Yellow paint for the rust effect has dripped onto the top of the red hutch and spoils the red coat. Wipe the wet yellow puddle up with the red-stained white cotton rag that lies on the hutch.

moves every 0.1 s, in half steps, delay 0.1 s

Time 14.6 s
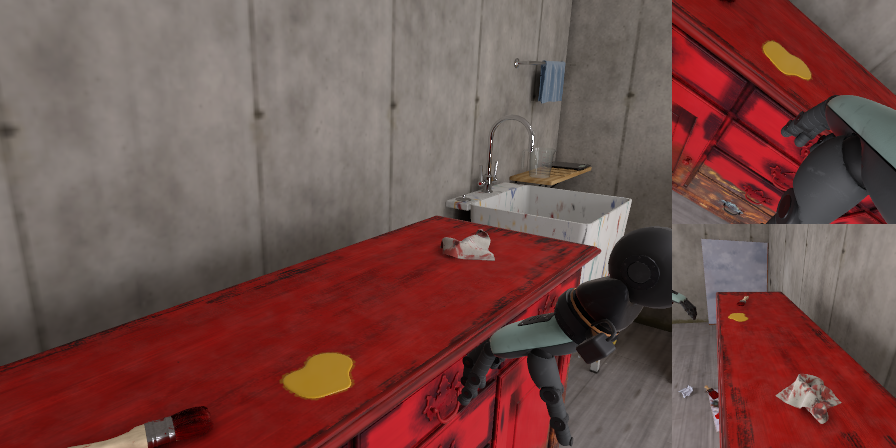C516 R551594376500600500428500570096t515488623i526605624m505606625r484606622l460602603e639539376

hold
R494496506499502503500
R486488515496502508500
R474478531493506517500t500501500i500499500m500499500r500499500l500499500
R467468548491510524500r500499500l500499500
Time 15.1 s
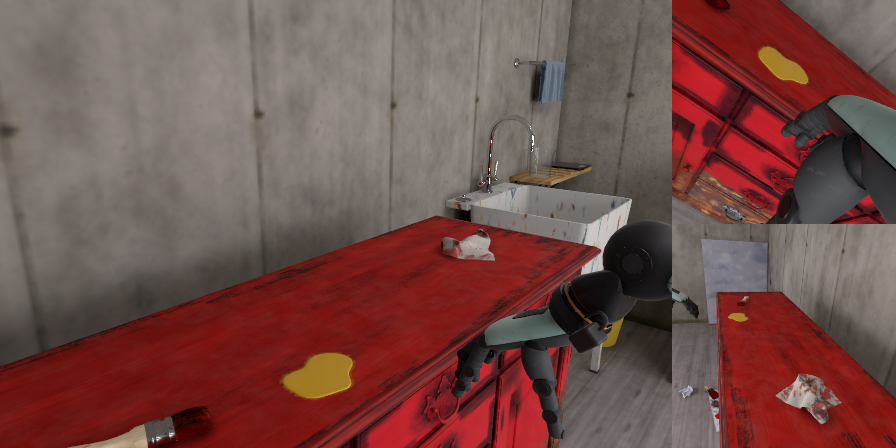C516 R549592378496600498429499571096t515488623i526605624m505606625r484606622l460602603e639540377

R464458566489512526500t500502501i500499500r500499500
R468454577490512528500t500502501i500499501m500497500r500497500l500499501
R475458587493514530500t500501500m500499500r500499500l500500501
R483460591494514527500t500501501m500498500r500498500l500499501
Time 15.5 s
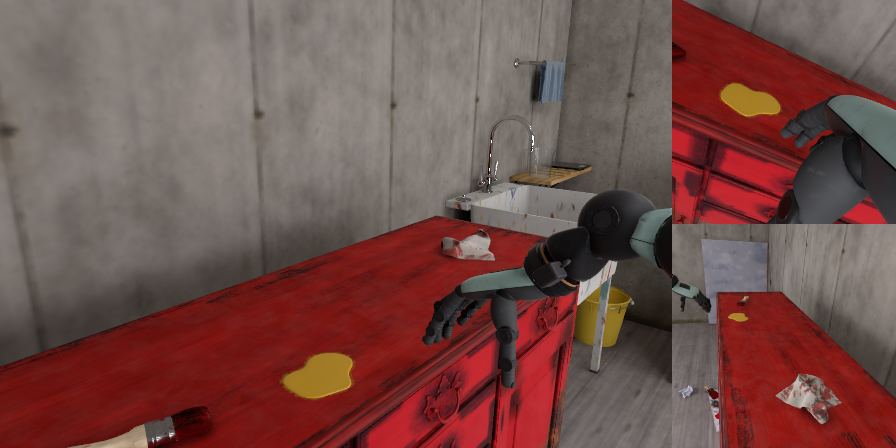C516 R541582393475596492438490577096t515490624i526604625m505604625r484603622l460601604e640548386

R490464593495514525500t500501500m500499500r500501500
R495468596496516522500r500499500
R501474598500516519500r500500499
R504476599501514516500i500499500m500499500r500499500l500499500
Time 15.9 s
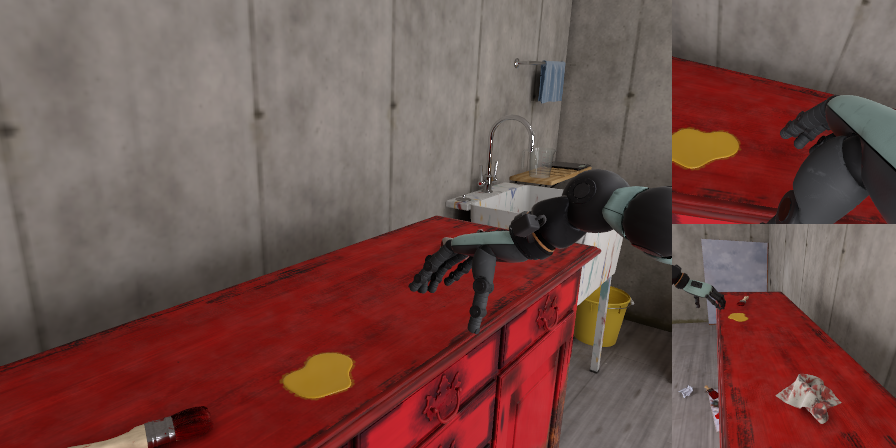C516 R538574415457590493449482584096t515491624i526603625m505603625r484603622l461600604e642556396

R508484600500516513500
R511488601502516512500t500501500i500499500m500499500r500499500
R514490598503516510500l500499501
R519496599504516507500i500499500m500499500r500499500l500498501
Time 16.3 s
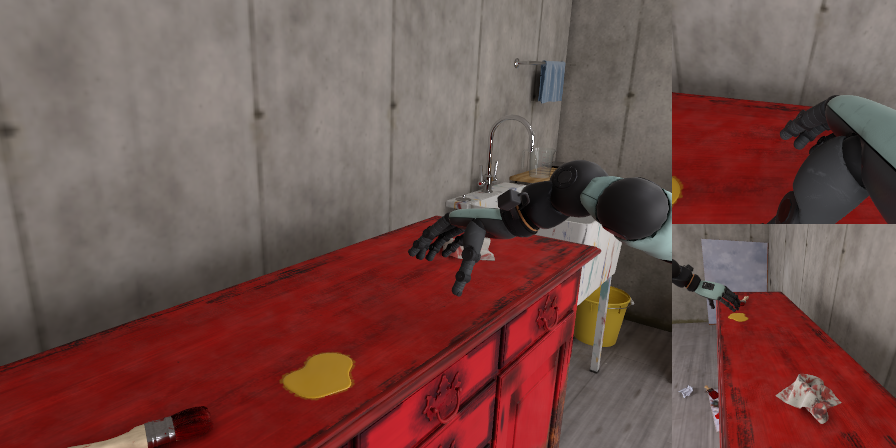C516 R540570437448585499462477589095t515492624i526602625m505602625r484602622l461599604e644562406

R518500597504516507500l500499501
R523506600506518505500t500501501i500499500m500499500r500499500
R525508599505518503500l500501500
R526510597504516501500m500499500
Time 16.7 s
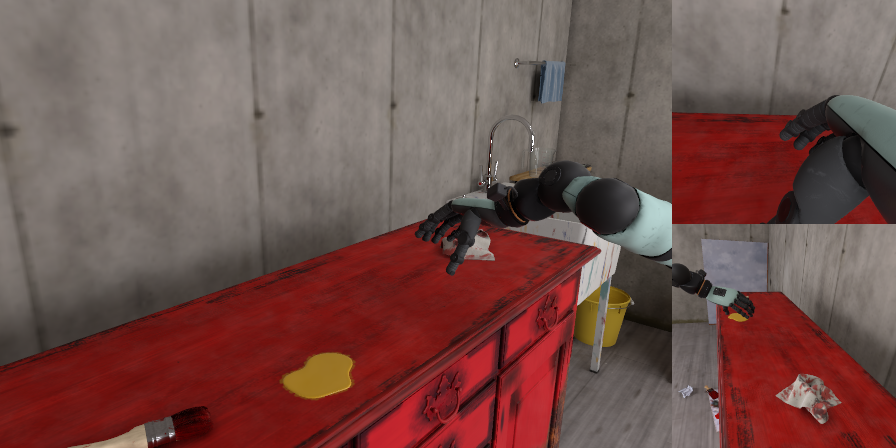C516 R545570460445583509474473593094t515492624i525600625m505601625r484601622l461598605e646565414

R530514595506516498500
R531514593506516498500t500499500i500499500r500499500
R533516592504516499500t500501500
R538518593504516499500t500505501i500497501m500498500l500499500
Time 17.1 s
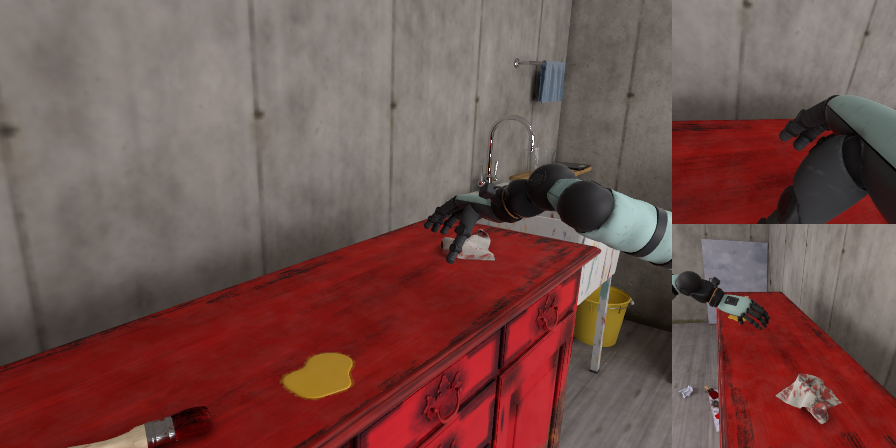C516 R552573481447583519485470594093t515492624i525600625m505601625r484600621l461598606e648567423

R541516592506516498500t500501500i500499500m500499500
R545516591506516498500t500501500i500498500r500499500
R547514588506516500500t500505501i500496500m500498500
R550512587506518500500t499500500i500501500m500499500
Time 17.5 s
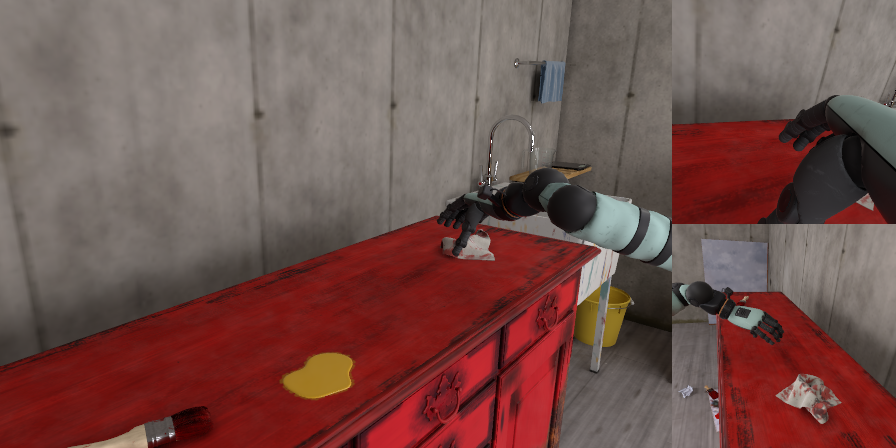C516 R562577502451583528496466594088t516495625i525597626m505600625r485599621l462593607e651569431

R555510583504516501500t499501500i500499500m500498500r500499500
R559506582505516503500t500496499i500502500
R562500577505516503500
R562496571506514505500t500503500i500498500m500498500r500499500l499502499
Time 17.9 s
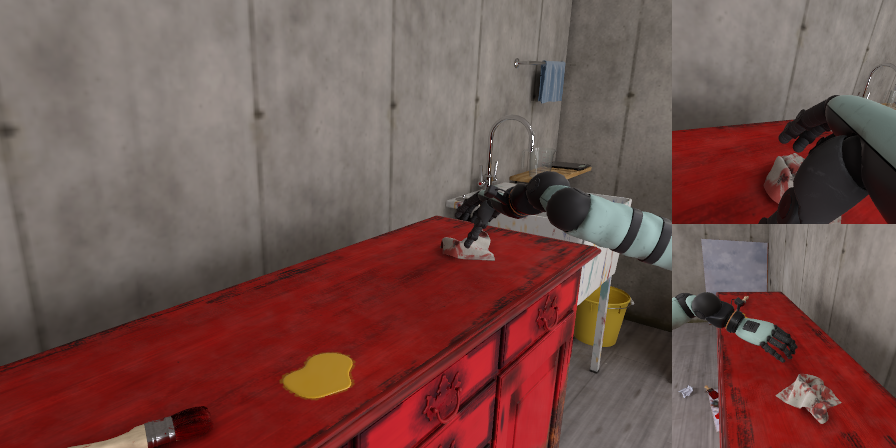C516 R575579521454581537509463592087t515496625i525597626m505598625r485599621l462593607e656571437

R553492557506512505500t500500499i500499500m500499500
R539494538505510503500t500502500
R521494521503506503500t500499499m500501500
R509498508
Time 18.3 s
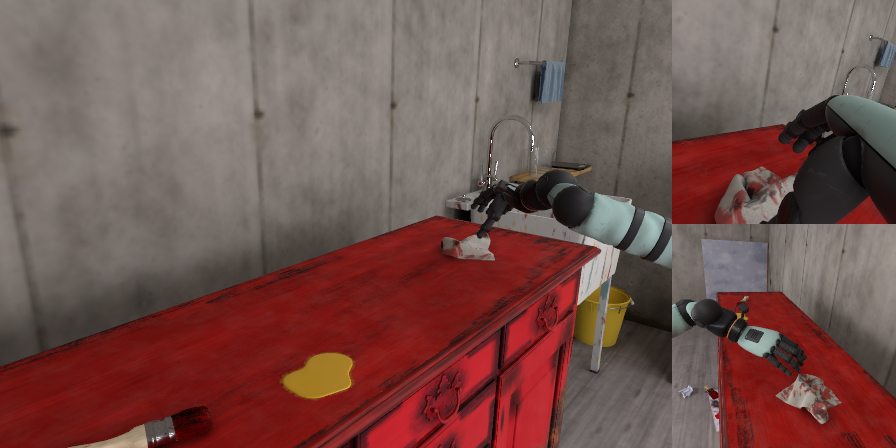C516 R585577532455578543517460590085t515497625i525596626m505597625r485598621l462593608e660573442

hold
hold
R499502503r500499500
R497508518
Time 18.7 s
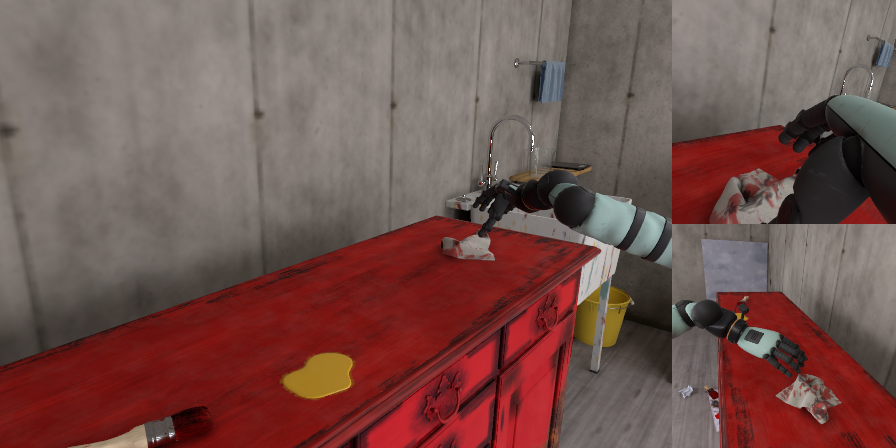C516 R586577533455578544518460590085t515496624i525596626m505597625r485598621l462593608e661574442

R497516537t500501500i500499499m500499500r500498500l500502499
R498526553
R496536560t500502500m500498500l500501499
R496542554
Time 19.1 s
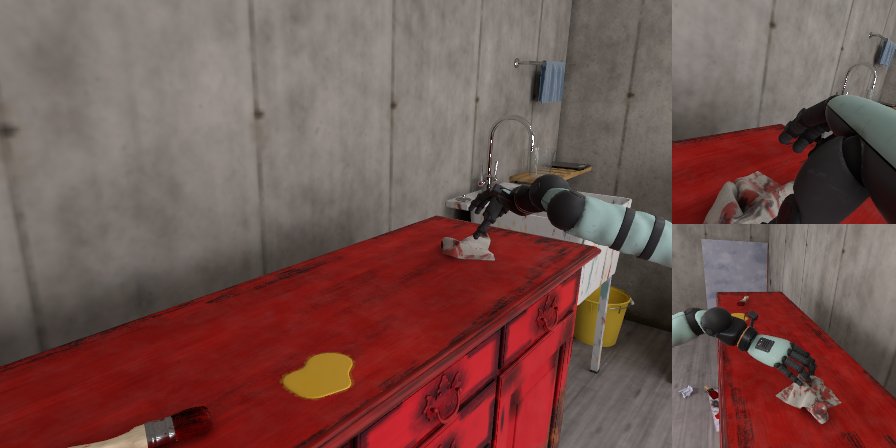C516 R585582542455578544518460590083t515497624i525595625m505597625r485596621l462592608e661573446

R497544537i500499500r500499500
R498546521m500499500
R500546513t500501500m500499500
R500540506
